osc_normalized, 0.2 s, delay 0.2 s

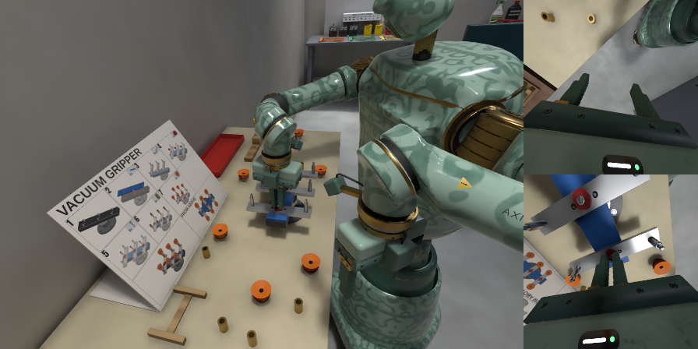R 441 49 106, 1 -1 -100, -82 58 -2, 9. L 361 356 182, 0 -1 -100, -98 -22 0, 74. Base. Camera 545 597 566, -10 -83 -55, -98 17 -7

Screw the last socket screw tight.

[0.000, 0.000, 0.000, 0.003, 0.003, 0.003, 0.64, 0.000, 0.000, 0.000, 0.000, 0.000, 0.000, -0.35, 0.000, 0.000, 0.000]
